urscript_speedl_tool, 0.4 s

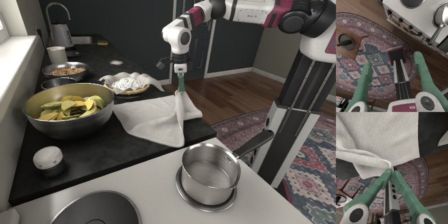R 74 306 707, 13 99 11, 7 -12 99, 1. L 515 17 237, 0 100 0, -96 0 30, 100. Camera 398, 3 52 85, 100 -5 0

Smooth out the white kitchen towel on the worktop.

speedl(in_tool([0.091, 0.121, 0.060, 0.21, 0.10, 0.47]), a=5) # right
rq_move(255) # right
speedl(in_tool([0.000, 0.000, 0.000, 0.00, 0.00, 0.00]), a=5) # left
rq_move(0) # left
